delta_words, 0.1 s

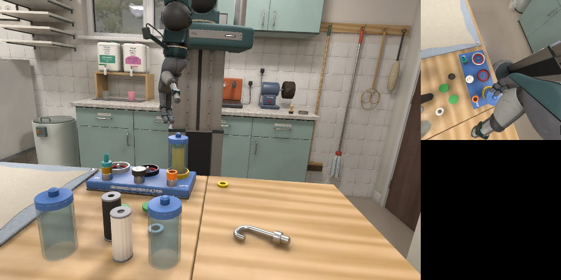R -96 99 652, 24 75 -62, -34 66 67, 82, tips 15 -2 125, 21 96 125, 4 96 126. Base. Camera 325, 1 26 96, 100 -5 0

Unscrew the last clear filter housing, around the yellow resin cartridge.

R right 11 down 2 away 25 tipaway 4 cw 15 tipright 1 open 1t500499500m500500500 B500500500
